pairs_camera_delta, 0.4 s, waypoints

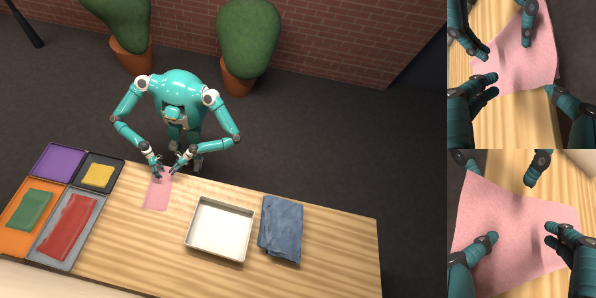R -446 174 1757, 41 83 38, -10 46 -88, 66, tips 0 -42 145, 12 41 147, -12 41 147. L -355 156 1763, -65 66 38, 29 -25 92, 66, tips 0 42 145, 12 -41 146, -12 -41 147. Base. Camera 2483, 5 -48 -87

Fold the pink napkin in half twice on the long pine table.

R: position x=+0 y=+1 z=+1 rotation rx=-0.1 ry=+0.0 rz=+0.0 grip=+3 thumb thumb_x=+0 thumb_y=-2 thumb_z=+0 index index_x=+0 index_y=+1 index_z=+0 middle middle_x=+0 middle_y=+0 middle_z=+0 | L: position x=-7 y=+1 z=+5 grip=+1 thumb thumb_x=+0 thumb_y=+0 thumb_z=+0 index index_x=+0 index_y=+0 index_z=+0 middle middle_x=+0 middle_y=+0 middle_z=+0 | base forward=+0 left=+0 turn_left=+0.0
